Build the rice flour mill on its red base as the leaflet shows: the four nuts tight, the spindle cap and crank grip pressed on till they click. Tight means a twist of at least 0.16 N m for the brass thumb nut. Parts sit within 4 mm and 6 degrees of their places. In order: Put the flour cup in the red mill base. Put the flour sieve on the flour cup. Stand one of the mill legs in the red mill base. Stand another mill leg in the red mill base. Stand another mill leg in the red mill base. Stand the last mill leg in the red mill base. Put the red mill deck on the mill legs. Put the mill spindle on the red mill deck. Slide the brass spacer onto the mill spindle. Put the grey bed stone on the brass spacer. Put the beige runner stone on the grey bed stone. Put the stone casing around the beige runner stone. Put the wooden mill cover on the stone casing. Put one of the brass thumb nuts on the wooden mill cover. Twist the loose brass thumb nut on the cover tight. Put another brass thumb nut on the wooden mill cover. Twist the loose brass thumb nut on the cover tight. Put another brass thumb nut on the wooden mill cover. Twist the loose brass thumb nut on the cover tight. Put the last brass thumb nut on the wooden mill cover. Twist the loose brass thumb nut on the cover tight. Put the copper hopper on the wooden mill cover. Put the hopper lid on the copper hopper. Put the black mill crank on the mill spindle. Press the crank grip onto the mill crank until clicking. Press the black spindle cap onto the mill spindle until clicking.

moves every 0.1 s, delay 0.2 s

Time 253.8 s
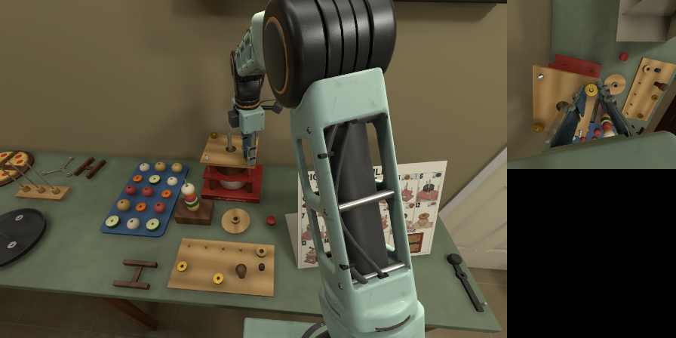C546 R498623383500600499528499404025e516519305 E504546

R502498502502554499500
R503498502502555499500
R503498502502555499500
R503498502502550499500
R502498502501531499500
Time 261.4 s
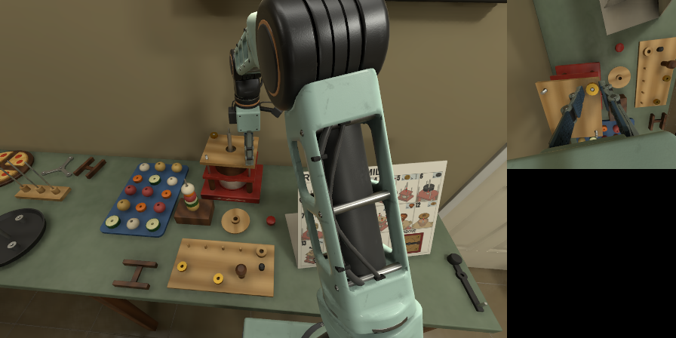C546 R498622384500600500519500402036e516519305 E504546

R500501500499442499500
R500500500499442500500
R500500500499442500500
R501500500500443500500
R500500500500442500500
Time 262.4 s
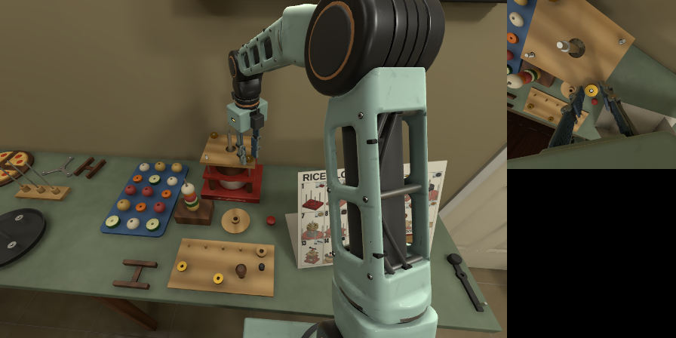C546 R498623384500600500568500573036e529520309 E504546

R499500500500443500500
R500500500500443500500
R500500500499443500500
R500500500499447500485
R500501500500464500500
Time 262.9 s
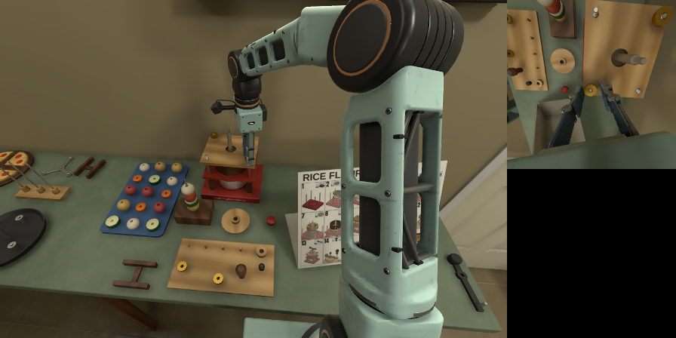C546 R498622384500600501467499594036e536521312 E504546

R500500500500488500500
R498500501501520500500
R499500501501546500500
R499500501501557500494
R499500502501559500500
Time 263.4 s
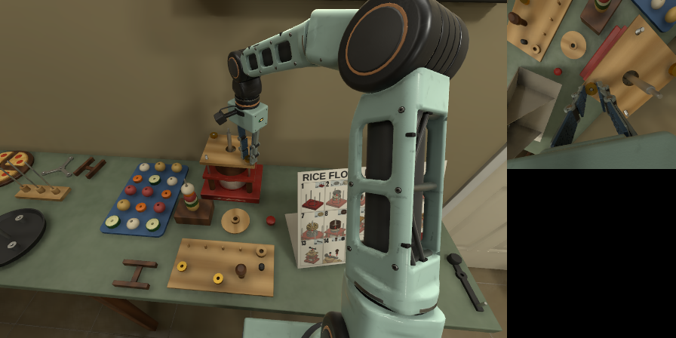C546 R499623384501600500432500573025e539522313 E504546

R499499502501560500500
R499499502501560500500
R499499502501560500500
R499499502502560500500
R499499502502560500500
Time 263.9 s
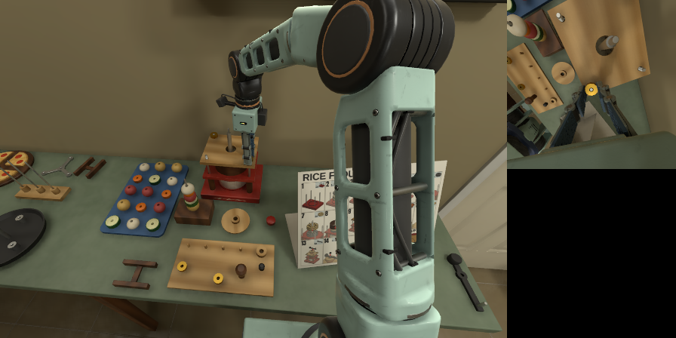C546 R499623383501600499532500595025e532520310 E504546

R499499502501559500500
R499499502501559500500
R500499502502559499500
R500499502502561499500
R500499502501559500500
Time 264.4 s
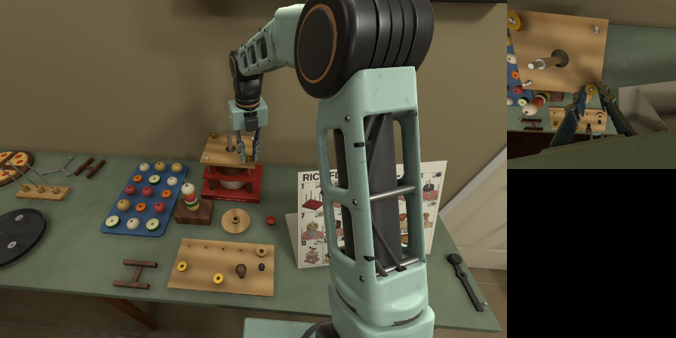C546 R498623383500600499599500514025e525519308 E504546

R500499502501560500500
R500499502502560500500
R500498502502560500500
R500498502501560500500
R500498502501559500500
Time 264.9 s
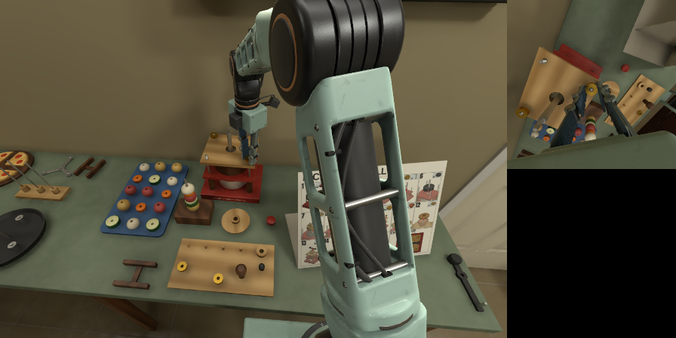C546 R498623383500600500556500417025e518519306 E504546

R500498501502559499500
R500498501502558499500
R500498501502558500500
R500498501501557500500
R500498501501554500500
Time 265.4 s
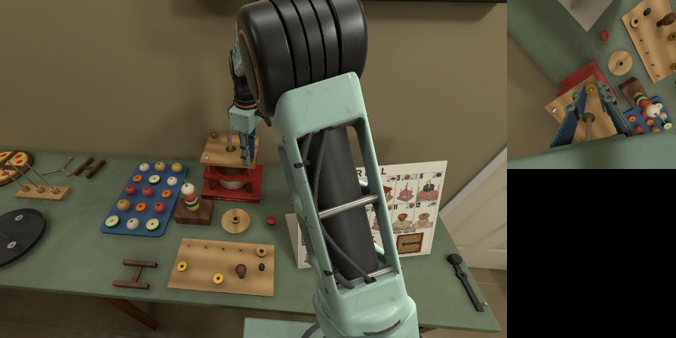C546 R498623383500600500449500414025e511520303 E504546

R500498501501534500500
R500498501501512500500
hold
hold
R500498501500475499515
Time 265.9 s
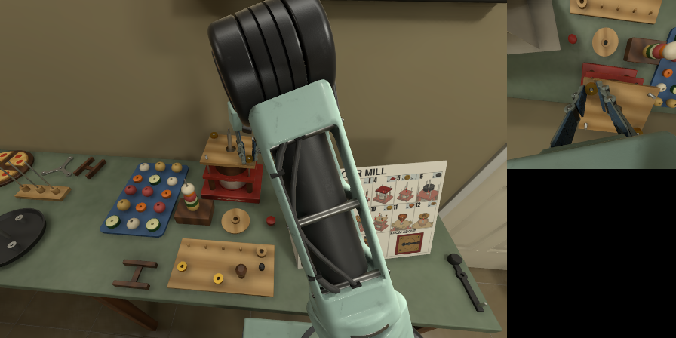C546 R498623383500600500404500471025e506521302 E504546

R500498501500451499510
R500499500500443500500
R500501499499443500500
R500501499499442500500
R500501500499443500500
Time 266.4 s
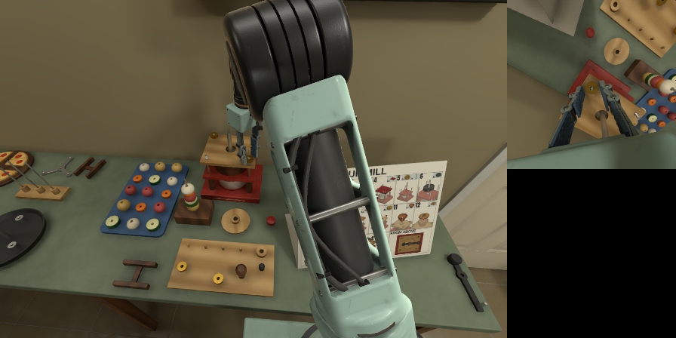C546 R498623384500600500436501424035e509520303 E504546

R501500500499443500500
R500500500499443500500
R500500500500442500500
R500500500500443500500
R500500500499443500500
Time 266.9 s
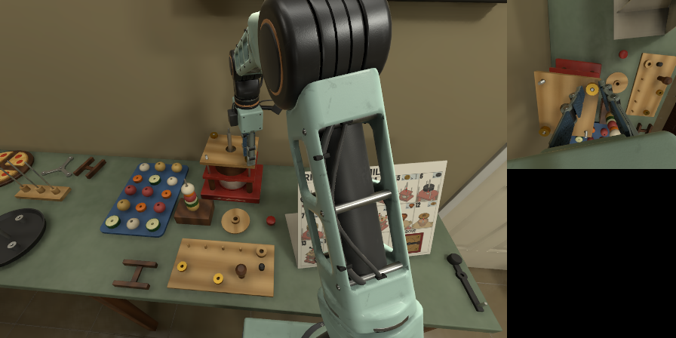C546 R498623384501600500539500408035e516519305 E504546

R500500500499443500500
R500501500499443500500
R500500500499443500500
R500500500499443500500
R500500500500442500500
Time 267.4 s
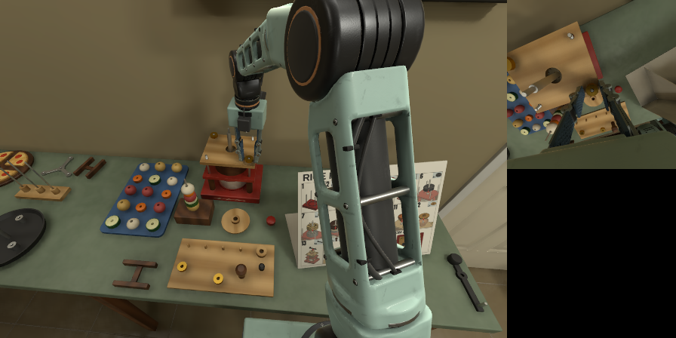C546 R498623384500600501600500492035e523519307 E504546

R500500500500443500500
R500500500499442500500
R500500500499443500500
R500500500500443500500
R500501500500443500500
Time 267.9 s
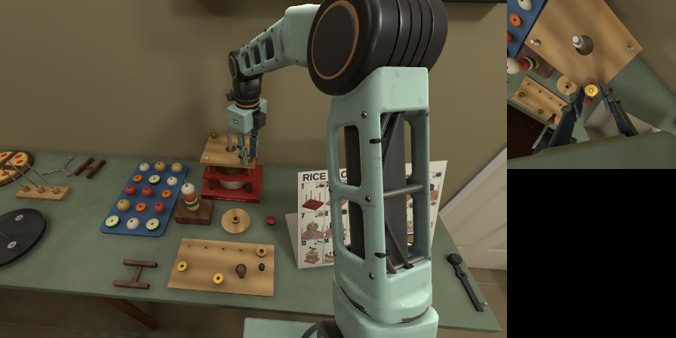C546 R498623384500600500553500585035e530520310 E504546

R499501500500447500485
R500500500500465500500
hold
R500500500500519500500
R500500500500545500500
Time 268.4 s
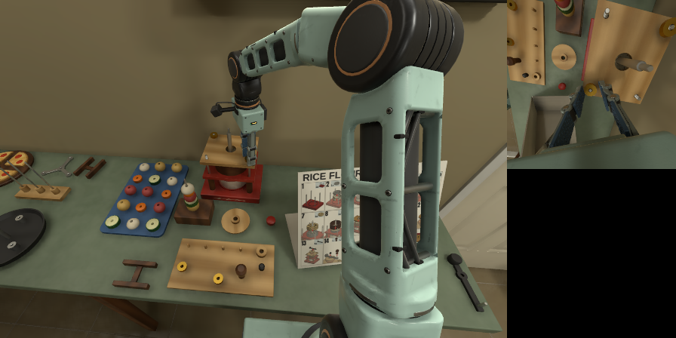C546 R498623384500600501461500592035e536521312 E504546

R499500500500557500500
R499499502501559500500
R499499502501559500500
R500499501501558500494
R500499501501558500500
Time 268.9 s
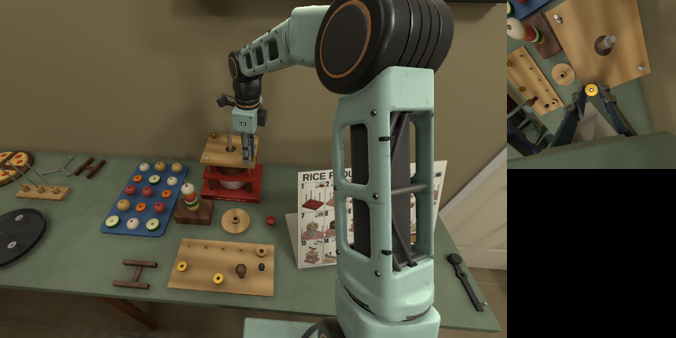C546 R498623383500600500535500593026e531520310 E504546

R500499501501558500500
R500499501501558500500
R500499501501559500500
R500499501501557500500
R500499501501558500500
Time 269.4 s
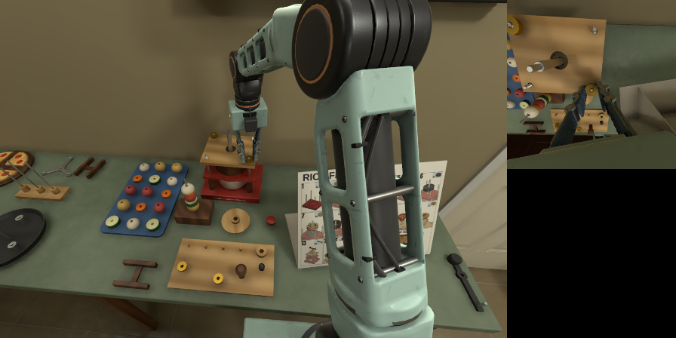C546 R498623383500600500600500510025e524519308 E504546

R500499501501558500500
R499499501501558500500
R499498501501558499500
R499498501502557499500
R499498501502557500500
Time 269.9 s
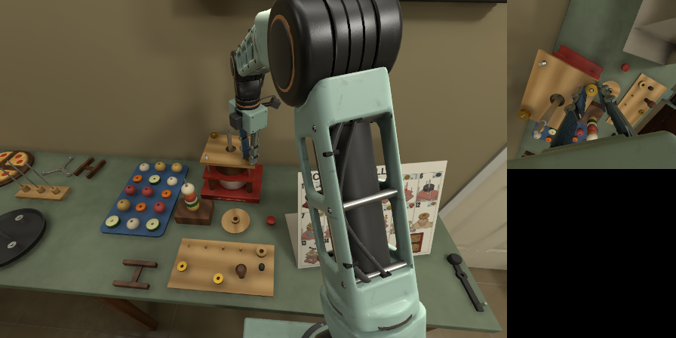C546 R498623383500600500554500416025e517519306 E504546

R499498501502558500500
R499498501501558500500e491501497
R499498501502558500500
R499498502502558500500
R499498502502553500500
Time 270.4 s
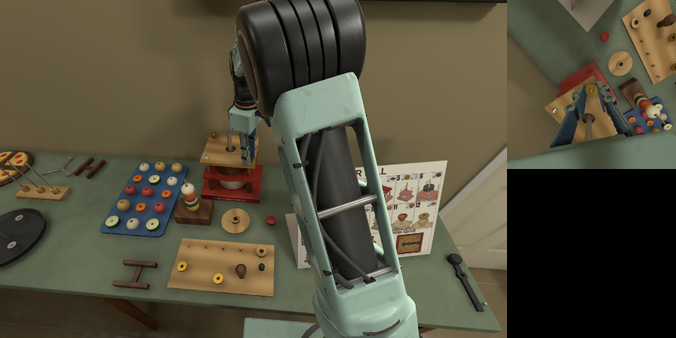C546 R498623383501600499449500414025e511520304 E504546

R499498502501533500500
R499498502501513500500
hold
hold
R499498502501475500514
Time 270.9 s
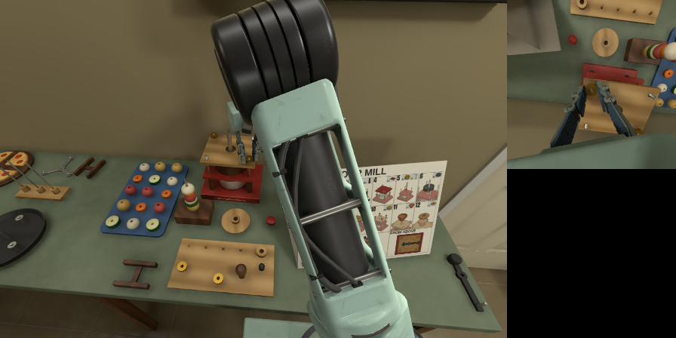C546 R498623383500600499404500471025e506521303 E504546

R499498502500450500510
R500500500499442500500
R501501500499440500500
R501501499500442500500
R500500500500441500500
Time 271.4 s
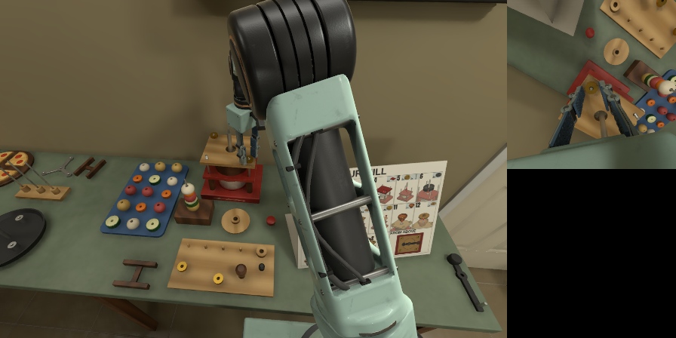C546 R498623384501600500437500423035e510520303 E504546

R500500500499441500500
R500500500499442500500
R500500500499442500500
R500500500499442500500
R500501500499442500500
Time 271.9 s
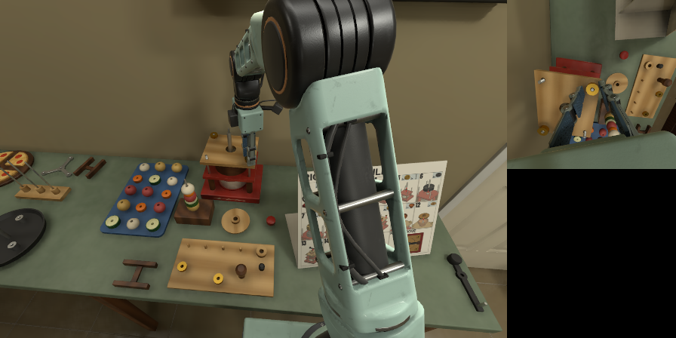C546 R498623384500600501541500409035e517519305 E504546

R500501500499442500500
R500500500500442500500
R500500500500442500500
R500500500499443500500
R500500500499443500500
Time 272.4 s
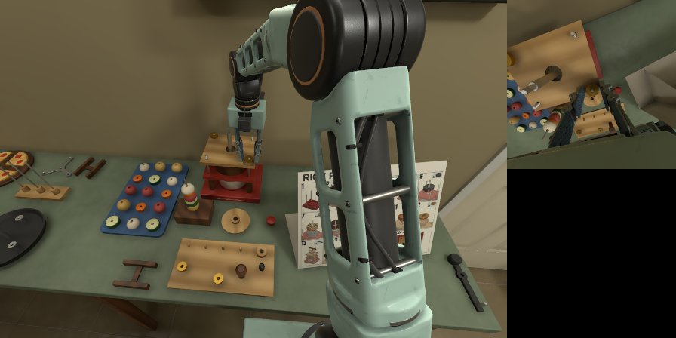C546 R498623384500600500600500497035e524519307 E504546

R500500501500442500500
R500500500500442500500
R500500500500443500500
R500501500500441500500
R500501500499442500500
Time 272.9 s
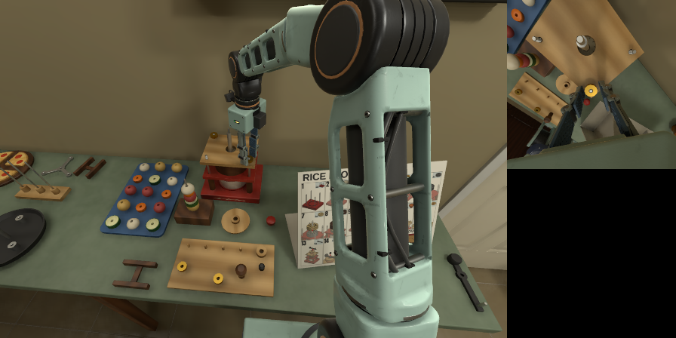C546 R498623384500600500548499588035e531520310 E504546

R499500500499443500500
R499500500500442500500
R500500500500446500481
R500500500500465500500
hold
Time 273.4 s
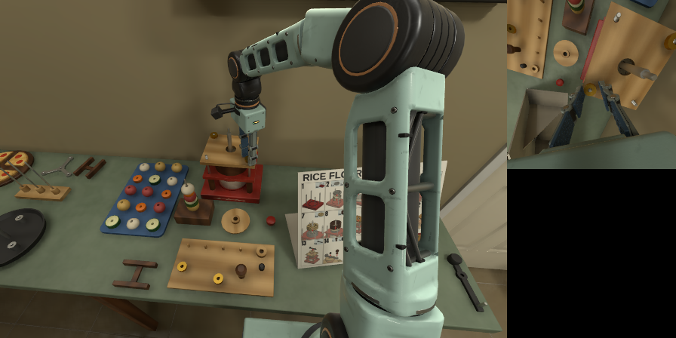C546 R498623384500600500442500581035e538522313 E504546

R499500501501518500500
R498500502501544500500
R499500502501556500500
R499500502501558501500
R499500502501558500500
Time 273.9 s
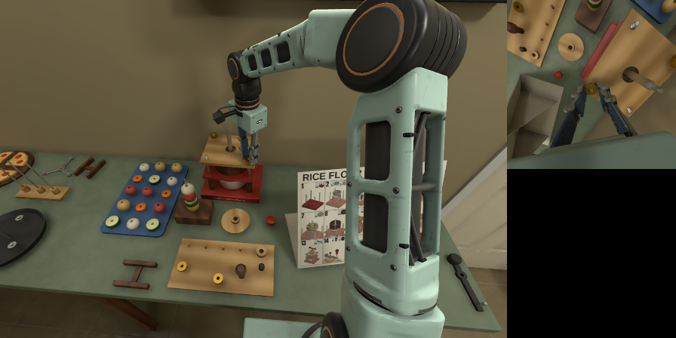C546 R499623384501600500442501581026e538522313 E504546

R499500502501557500500
R499500502501558500500
R499500502502557500500
R499499502502557500500
R499499502501559500500
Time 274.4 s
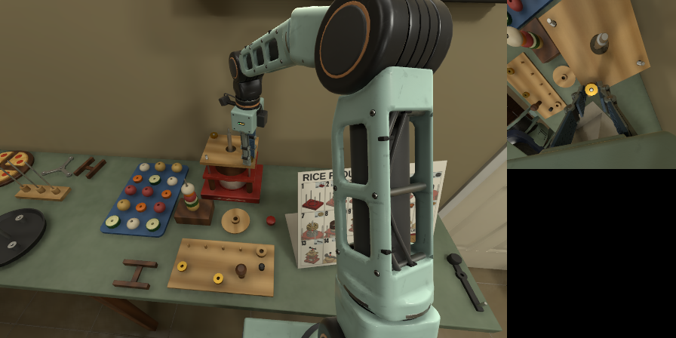C546 R499623384500600499543501590026e531520310 E504546

R499499503501558499500
R499499502501557499500
R499499502502558500500
R500499502502558500500
R500499502501557500500
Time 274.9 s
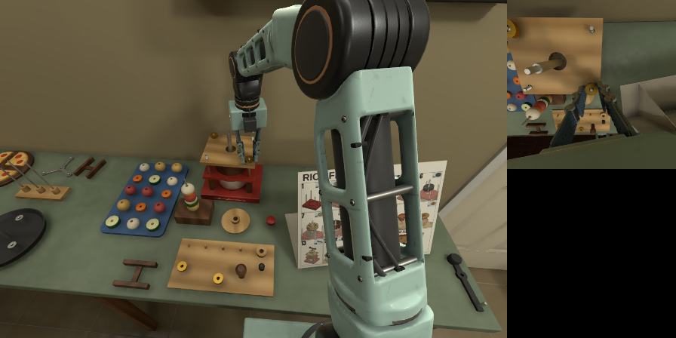C546 R498623383500600499600500506026e524519308 E504546

R500499502501556500500
R500499502502557500500
R500499502502557500500
R500499502501557500500
R500499502501558500500
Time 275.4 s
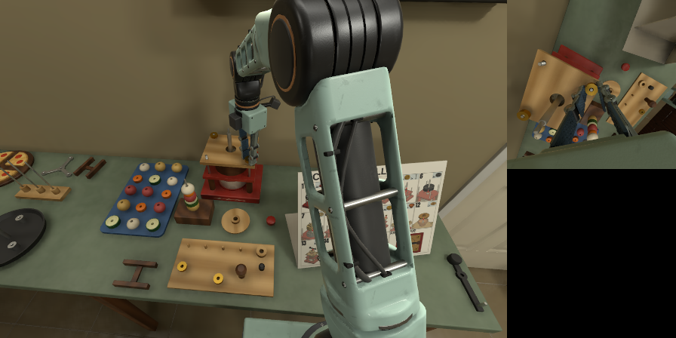C546 R498623383500600500553500415026e518519306 E504546

R499498501502557500500
R499498502502554500500
R499499501501534500500
R500499501
hold
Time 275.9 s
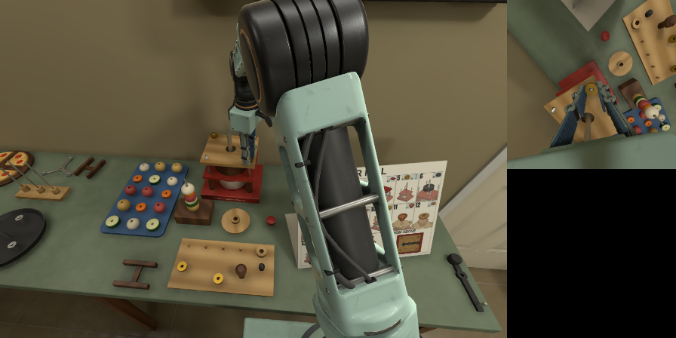C546 R498623383500600500453500412026e511520304 E504546

hold
R501499501501515500500
R501499501501528500500
R500499501501521500500
hold
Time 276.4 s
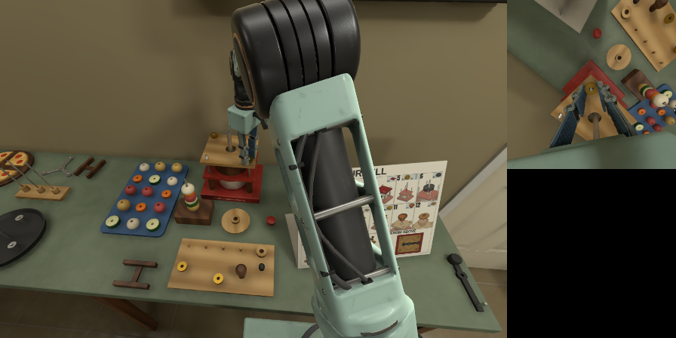C546 R498623383500600500438500421027e510520303 E504546

R500499501500502499500
hold
hold
R501499501501515500500
R501499501501527500500
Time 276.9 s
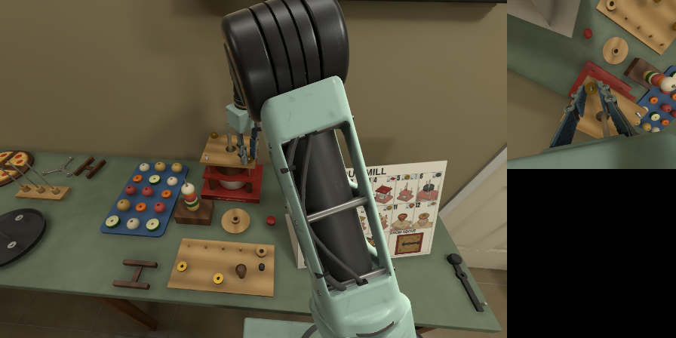C546 R498623383501600500424500434027e508521303 E504546

R501499501501520500500
hold
hold
R501499500500500500517
hold
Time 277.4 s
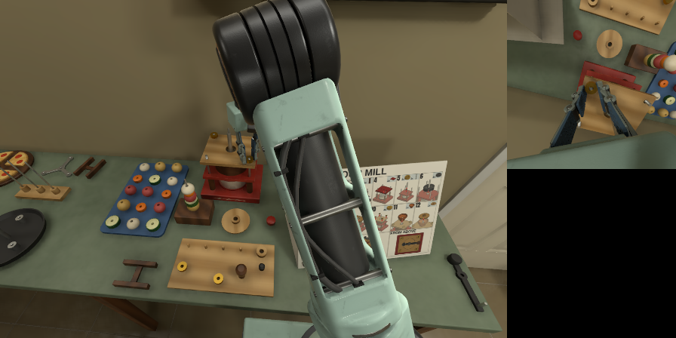C546 R498623384500600500410500456026e506521303 E504546

hold
hold
R499501499
hold
hold
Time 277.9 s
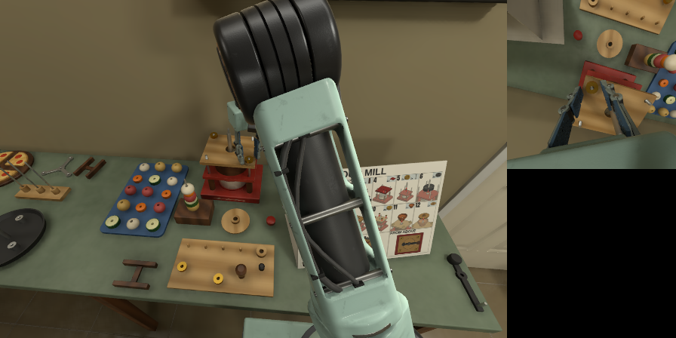C546 R498623384500600500410500456043e507521303 E504546

hold
R500490500500500500505
R499479499
R497476496500496500500
R494481490500491500497
R487488483500484500500
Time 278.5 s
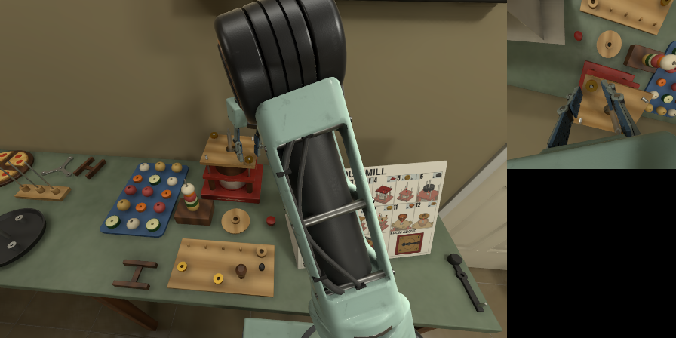C546 R498619383500600500410500456048e507520301 E504546

R481496474499476499500
R475500466499468499500
R472500462500464500500
R472499459500463500500
R472500459499462500500
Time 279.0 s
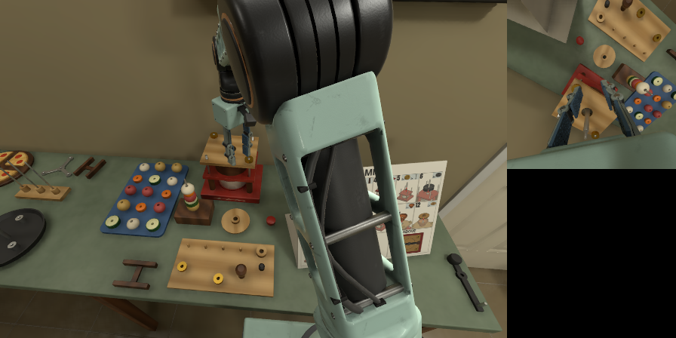C546 R490613372501600500433501426045e509514292 E504546

R470501459498462500500
R471502460499463500500
R474507463499462500500
R477514467499462500500
R478523470499462500500
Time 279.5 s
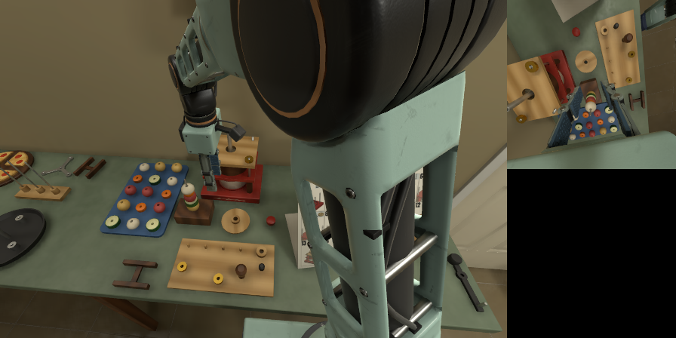C546 R474614350500600501499501400045e513508280 E504546

R481527473499463500500
R482531474499462500500
R483534476499463500500
R484536477499462500500
R485537478499462500500
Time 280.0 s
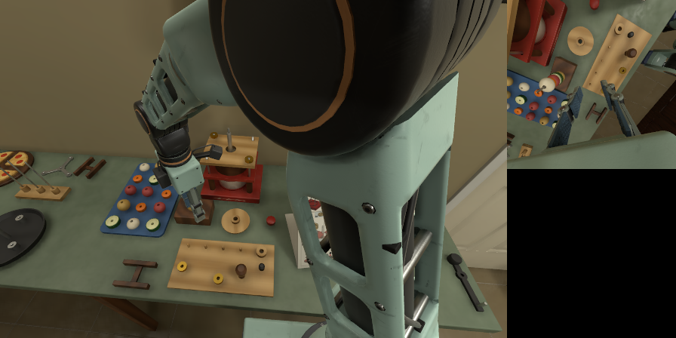C546 R462626334500600501566500425045e511508279 E504546

R485540478499462501500
R485539479500464501500
R487536481500467501500
R489532484500471501500
R493524489500478500500
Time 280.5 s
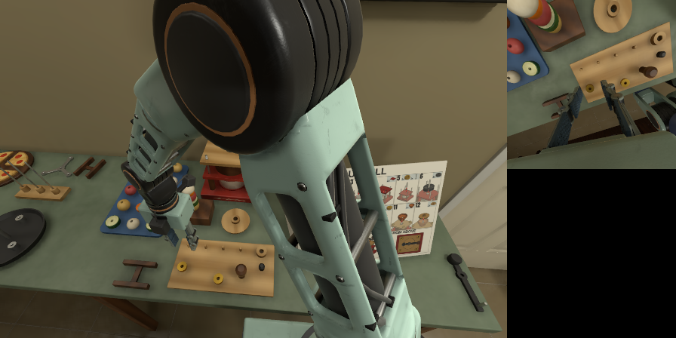C546 R454647321501600500599499487045e502514286 E504546

R495516492500485500500
R497507496500493501500
hold
hold
R500500500
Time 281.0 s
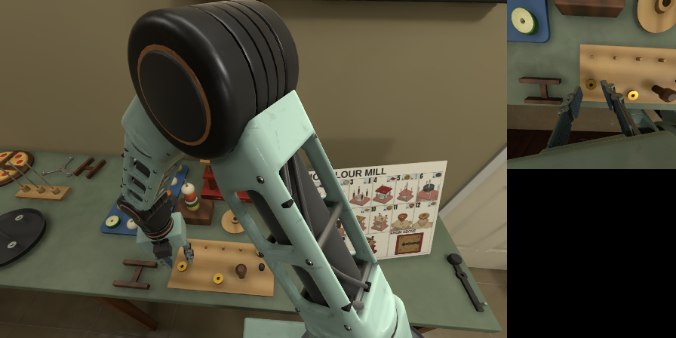C546 R450659316500600500597500524045e496520290 E504546

R500501500500501500500
R500504500499506500500
R500507500499512500500
R499510500500515500500
R499513499500515500500
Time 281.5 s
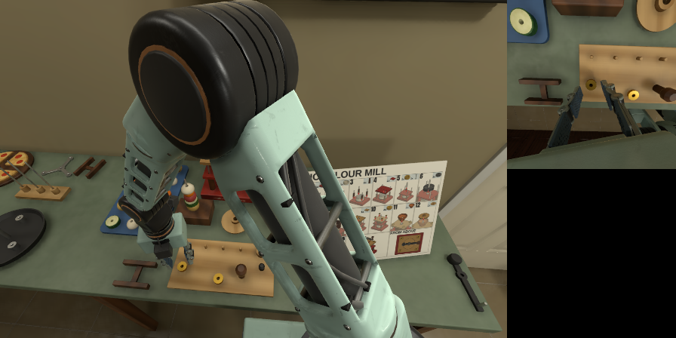C546 R450660316500600500598500520045e495520291 E504546

R500516499500509500500
R500515500500503500500
R501510500
hold
hold
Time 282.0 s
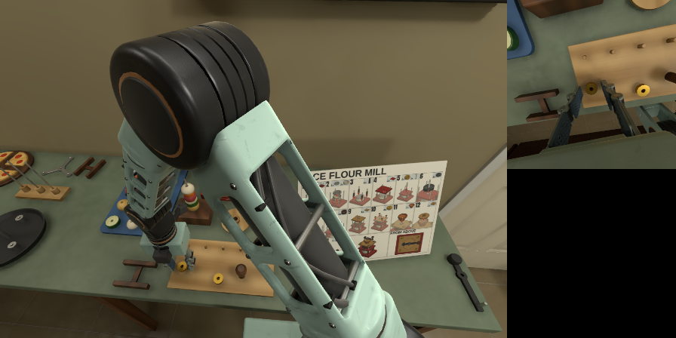C546 R449667315500600499600500500045e490524292 E504546

R500499500500500500469
hold
hold
hold
hold
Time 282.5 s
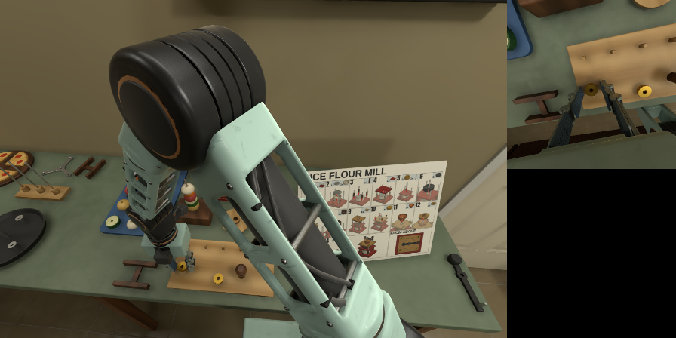C546 R449668316500600499600500500036e490524292 E504546

hold
R500499500
R500491500
R500483500
R500480500
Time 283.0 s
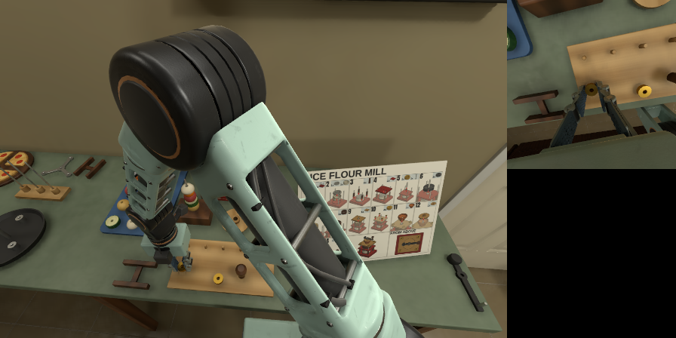C546 R449668316500600499600500500025e490524292 E504546

R500482500
R500489500
R500497500
hold
hold
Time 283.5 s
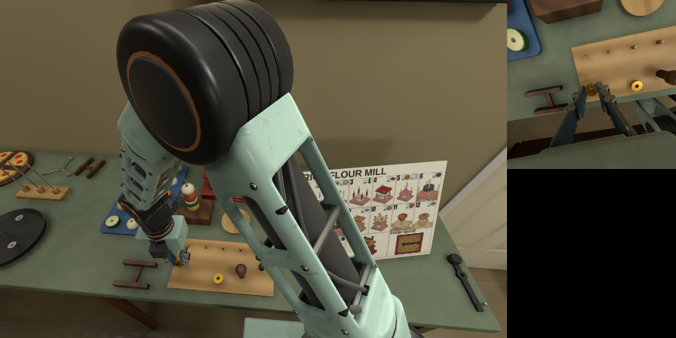C546 R450659316500600499600500500025e494519289 E504546

R500494502500494500500
R501487505500486500500
R502480509500478500500
R502475512500471500500
R502470514500466500500
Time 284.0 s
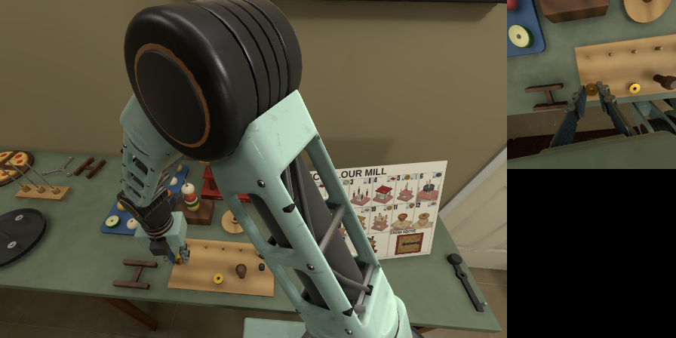C546 R450656316500600499599500510025e497518289 E504546

R503468515500463500500
R503467516500462500500
R503467516499462500500
R503468517499462500500
R503469518500462500500
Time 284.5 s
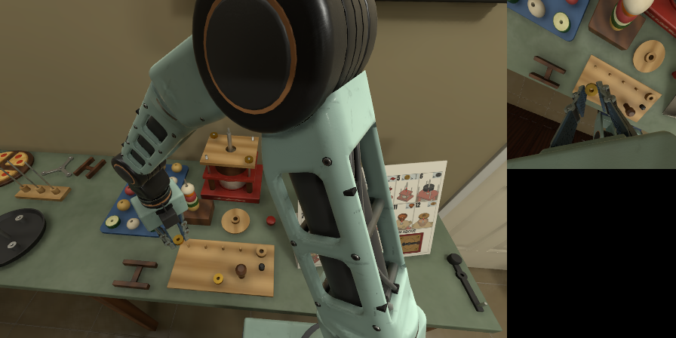C546 R451640324500600500573500569025e508513290 E504546

R503469519500461500500
R503469520500461500500
R504470522500461500500
R504472523500461500500
R504474525500461500500
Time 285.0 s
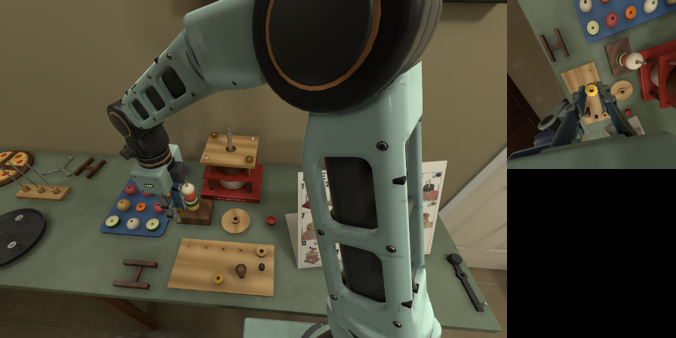C546 R453622334500600500507500600025e517511291 E504546

R505478528500461500500
R506484532500461500500
R507492534500461500500
R507498536501461500500
R507502537501461500500
